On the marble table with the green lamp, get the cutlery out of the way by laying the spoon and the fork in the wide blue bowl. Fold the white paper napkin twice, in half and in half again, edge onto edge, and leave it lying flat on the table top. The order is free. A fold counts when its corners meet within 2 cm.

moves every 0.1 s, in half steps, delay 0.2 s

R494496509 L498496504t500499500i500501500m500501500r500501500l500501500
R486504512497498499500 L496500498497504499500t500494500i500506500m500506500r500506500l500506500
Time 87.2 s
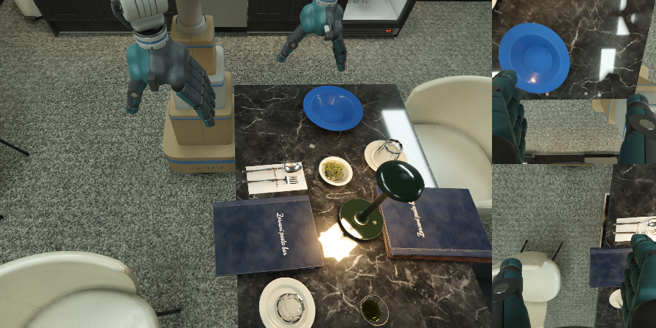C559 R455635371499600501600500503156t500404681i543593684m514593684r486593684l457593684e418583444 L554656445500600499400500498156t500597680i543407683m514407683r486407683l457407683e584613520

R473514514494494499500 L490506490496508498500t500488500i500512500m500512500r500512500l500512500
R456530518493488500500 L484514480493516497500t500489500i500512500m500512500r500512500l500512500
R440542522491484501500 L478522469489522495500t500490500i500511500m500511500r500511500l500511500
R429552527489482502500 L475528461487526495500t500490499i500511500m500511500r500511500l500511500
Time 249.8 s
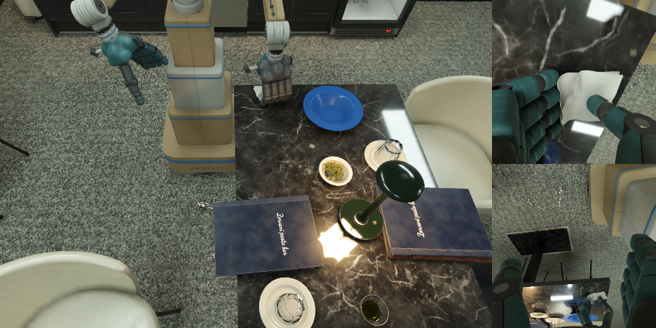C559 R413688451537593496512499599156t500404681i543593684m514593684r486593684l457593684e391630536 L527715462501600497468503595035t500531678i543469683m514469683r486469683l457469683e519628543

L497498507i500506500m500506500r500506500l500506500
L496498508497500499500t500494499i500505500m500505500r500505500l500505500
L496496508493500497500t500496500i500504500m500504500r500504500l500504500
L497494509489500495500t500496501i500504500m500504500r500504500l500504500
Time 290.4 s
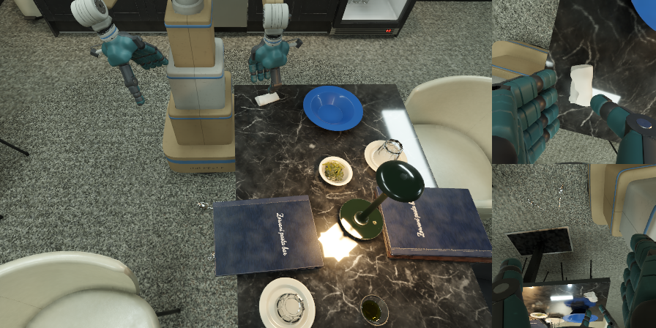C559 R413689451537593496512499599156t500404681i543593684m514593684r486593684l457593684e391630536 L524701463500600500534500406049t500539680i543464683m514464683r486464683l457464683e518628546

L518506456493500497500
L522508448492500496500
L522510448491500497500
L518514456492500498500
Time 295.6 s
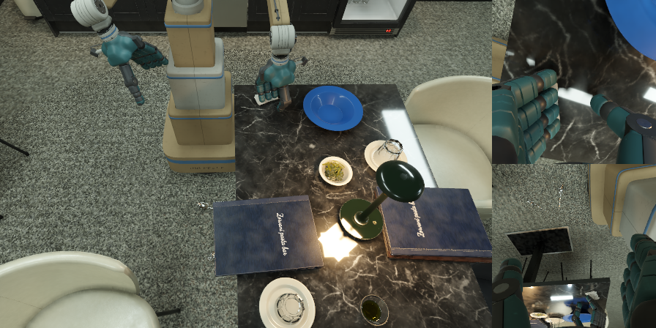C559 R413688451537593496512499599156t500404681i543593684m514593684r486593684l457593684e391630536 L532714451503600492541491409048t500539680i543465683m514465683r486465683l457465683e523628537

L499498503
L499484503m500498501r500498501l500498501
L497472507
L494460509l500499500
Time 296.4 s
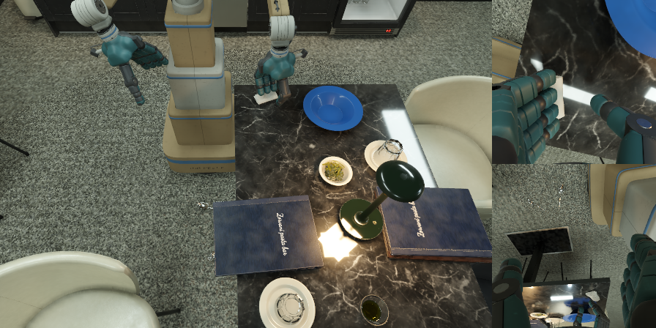C559 R413688451537593496512499599156t500404681i543593684m514593684r486593684l457593684e391630536 L530707455503600494541493409050t500539680i543464684m514464684r486464684l457464684e523628540

L472476534507500503500
L479482526507500503500
L489488515
hold
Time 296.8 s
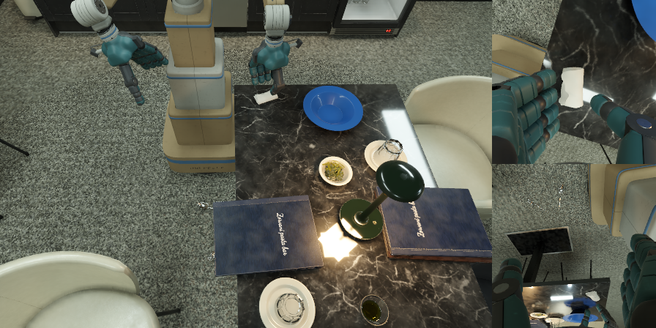C559 R413688451537593496512499599156t500404681i543593684m514593684r486593684l457593684e391630536 L525701462501600498541498409049t500539680i543464684m514464684r486464684l457464684e519628546

hold
hold
L491496501t500498500i500502500m500502500r500502500l500503500
L486496500t500497500l500502500
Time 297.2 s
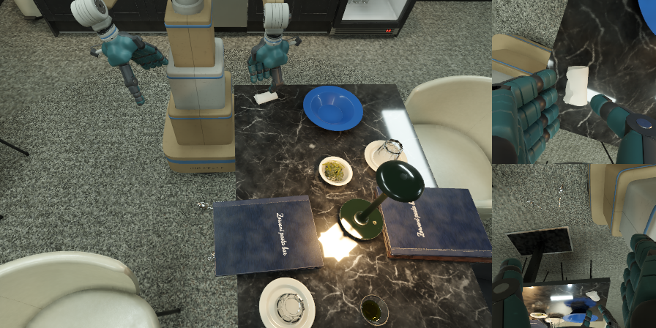C559 R413689451537593496512499599156t500404681i543593684m514593684r486593684l457593684e391630536 L524701463500600500541500409049t500539680i543464684m514464684r486464684l457464684e518628546

L484498501t500498500i500502500m500502500r500502500l500502500
L487498502502492499500t500496500i500502500m500502500r500502500l500502500
L491496501502456499500t500499500i500501500m500501500r500501500l500501500
L496496501499418498500
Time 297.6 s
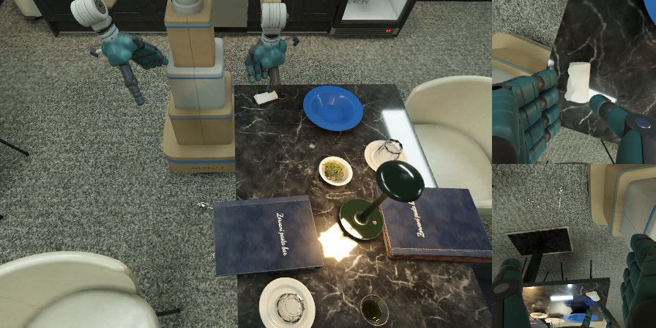C559 R413688451537593496512499599156t500404681i543593684m514593684r486593684l457593684e391630536 L522701463500600500542500409046t500537680i543466684m514466684r486466684l457466684e516629546

L498498501499402498500
L499498503500398500500
L498496501500398500500
L498496501501398497500
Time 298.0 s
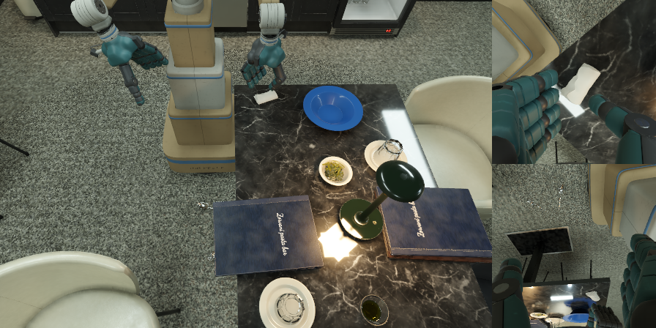C559 R413688451537593496512499599156t500404681i543593684m514593684r486593684l457593684e391630536 L521701463500600500586500449044t500536680i543466684m514466684r486466684l457466684e515629546

L498498501501398497500
L499498503500398500500
L499496503500398500500
L499496503500398500500
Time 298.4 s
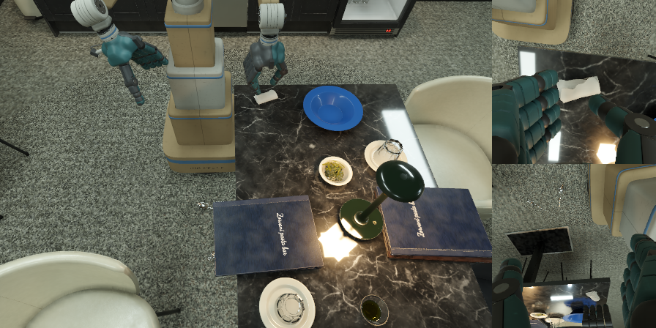C559 R413689451537593496512499599156t500404681i543593684m514593684r486593684l457593684e391630536 L521701463500600500597500525044t500536680i543466684m514466684r486466684l457466684e515629546

L498496501501400497500
L498498501501400497500
L498498501499398498500
L499496503500398500500
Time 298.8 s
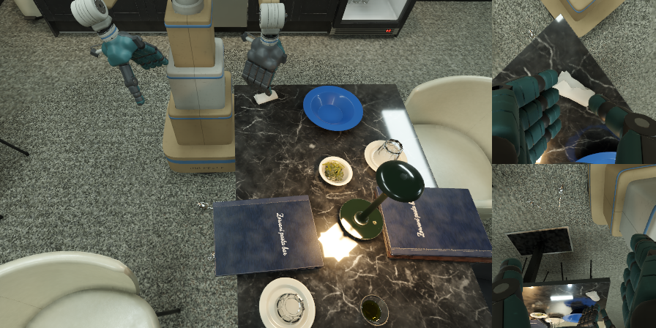C559 R413688451537593496512499599156t500404681i543593684m514593684r486593684l457593684e391630536 L521701463500600500552500585044t500536680i543466684m514466684r486466684l457466684e515629546

L499496503500398500500
L497498499502406499500
L494504492504442499500
L489508484507480503500
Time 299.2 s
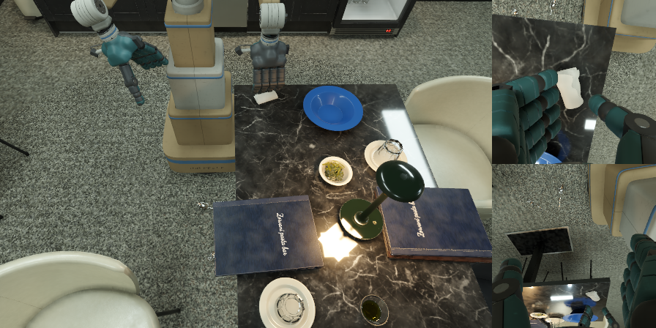C559 R413688451537593496512499599156t500404681i543593684m514593684r486593684l457593684e391630536 L521701463500600500478500597044t500536680i543466684m514466684r486466684l457466684e515629546

L486510480511498505500
L489510484511502505500
L493504490
hold
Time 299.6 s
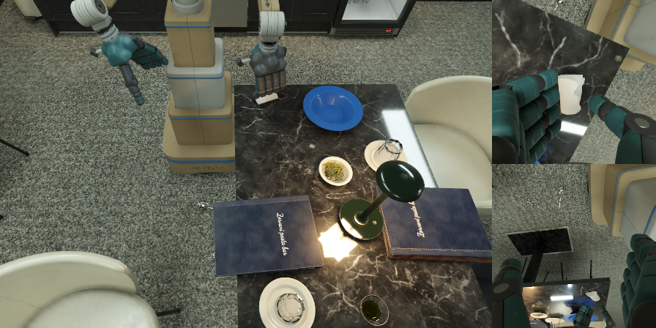C559 R413689451537593496512499599156t500404681i543593684m514593684r486593684l457593684e391630536 L519703459497600507461493592044t500536680i543466684m514466684r486466684l457466684e516629539

hold
hold
L494506512
L487516524
